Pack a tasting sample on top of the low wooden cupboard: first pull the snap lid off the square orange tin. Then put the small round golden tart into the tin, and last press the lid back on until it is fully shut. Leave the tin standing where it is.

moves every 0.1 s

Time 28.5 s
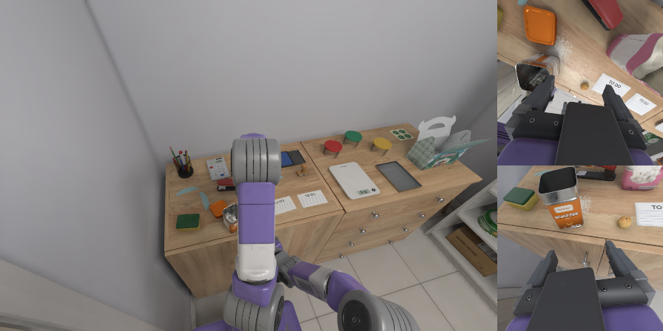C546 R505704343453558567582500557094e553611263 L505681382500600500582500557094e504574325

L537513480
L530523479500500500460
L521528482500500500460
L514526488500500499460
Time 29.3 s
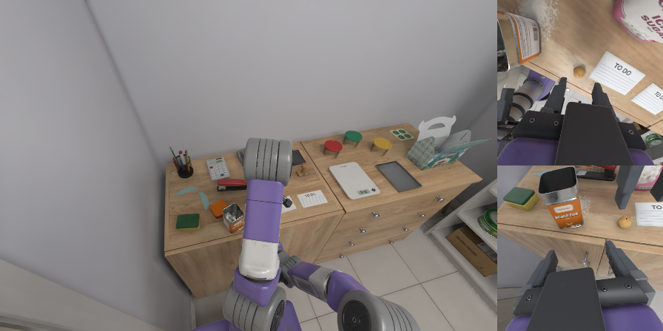C546 R505704343453558567582500557094e553611263 L519696372500600500581500558050e510577328

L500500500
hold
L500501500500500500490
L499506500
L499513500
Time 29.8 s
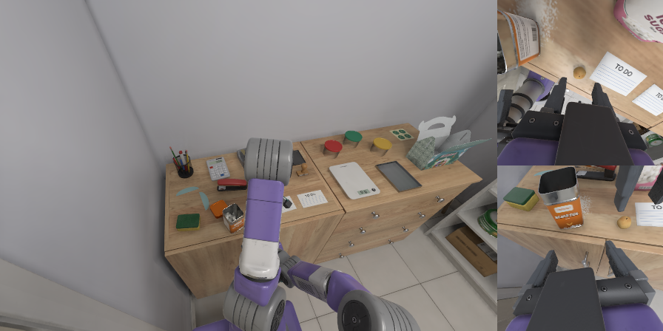C546 R505704343453558567582500557094e553611263 L519698372500600500581500558049e511578329

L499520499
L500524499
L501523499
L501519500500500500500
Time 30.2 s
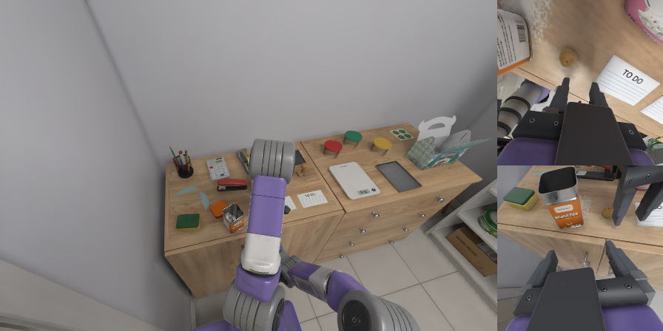C546 R505704343453558567582500557094e553611263 L519707372500600500581500558040e513583334

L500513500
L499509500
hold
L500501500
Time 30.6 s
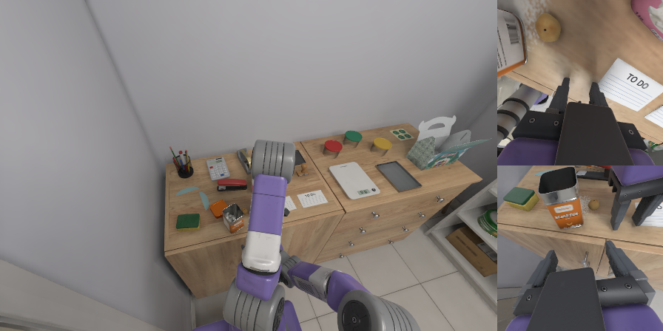C546 R505704343453558567582500557094e553611263 L519711372500600500581500558040e514586337

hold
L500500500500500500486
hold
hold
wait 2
